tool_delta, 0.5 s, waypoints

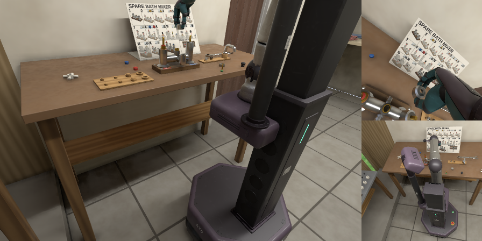R 4 121 1054, 0 100 1, -50 -1 87, 28, tips 15 24 124, 24 68 126, 6 67 125, -10 43 56, -22 42 51. Base. Camera 1151, 3 53 85, 100 -5 0

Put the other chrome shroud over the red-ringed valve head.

R621439513501500491486t502517496i499491498m500494498r500500500l500500500
